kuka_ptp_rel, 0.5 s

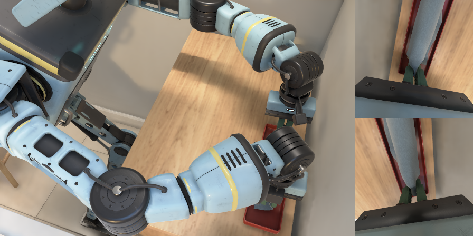R joints 119 26 -85 65 85 -91 -50, 653 -206 45, 5 -1 -100, 100 -3 5, 12. L joints 120 -3 -88 37 -87 83 -52, 665 -5 43, 5 -15 -99, -100 3 -5, 6. Torso joints 364. Base. Camera 538 -565 771, -17 58 -79, 96 27 -1

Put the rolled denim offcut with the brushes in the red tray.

R: PTP_REL {A1 -1.14, A2 1.55, A3 -0.23, A4 3.50, A5 -2.55, A6 3.32, A7 2.19}
R: GRIP(8.9)
L: PTP_REL {A1 -0.88, A2 2.42, A3 -1.05, A4 5.31, A5 -2.09, A6 -3.68, A7 2.81}
L: GRIP(5.8)
